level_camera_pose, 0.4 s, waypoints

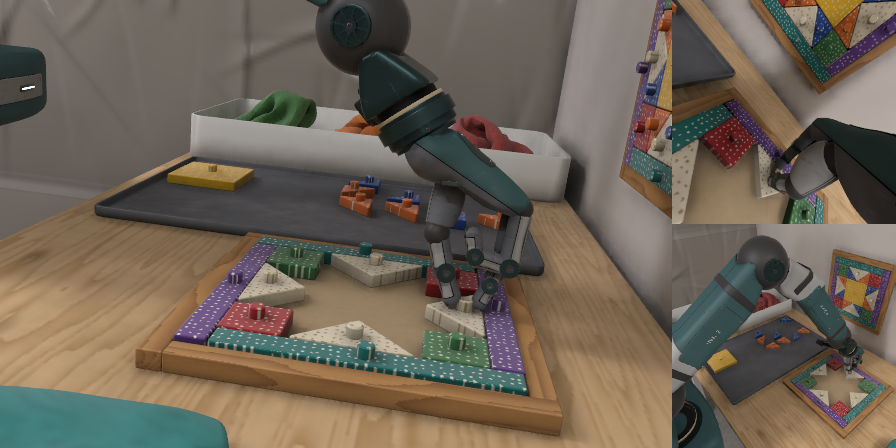R 133 207 539, -2 99 -13, 99 0 -12, 2, tips 15 34 124, 16 57 126, 6 44 69. Base. Camera 1033, 3 28 96, 100 -9 0
R533552385498599487599500488002t500500500i500500500m500500500 B500500500

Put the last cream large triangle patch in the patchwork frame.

R533552385498599486599500488004t500498500i500502500
